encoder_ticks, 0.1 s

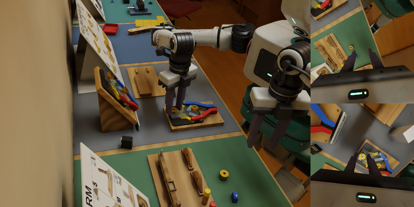R joints 73 53 -56 124 -88 113 -24, 366 -229 57, 1 -1 -100, -100 -5 -1, 38. L joints 109 32 -78 115 115 -103 -40, 334 97 158, 0 0 -100, -78 62 0, 50. Torso joints 206. Base. Camera 883 331 700, -47 -61 -64, -81 58 5
2879,2649,1409,3461,1049,3329,1776,38,3292,2407,1165,3357,3359,879,1589,50,206,0,0,2048

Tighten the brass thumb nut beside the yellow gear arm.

2879,2649,1410,3461,1049,3329,1769,38,3292,2407,1165,3357,3359,879,1589,50,206,0,0,2048
